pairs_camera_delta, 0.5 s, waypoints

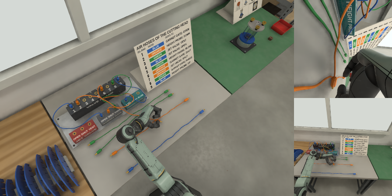R 71 115 985, 78 25 57, 1 -92 40, 12, tips 22 35 129, 24 78 130, 8 53 89, -13 49 80. Base. Camera 948, 7 -47 -88

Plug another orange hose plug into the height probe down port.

position x=-1 y=+3 z=+2 rotation rx=+0.3 ry=-1.8 rz=+0.2 grip=+1 thumb thumb_x=+0 thumb_y=+0 thumb_z=+0 index index_x=+0 index_y=+0 index_z=+0 middle middle_x=+0 middle_y=+0 middle_z=+0
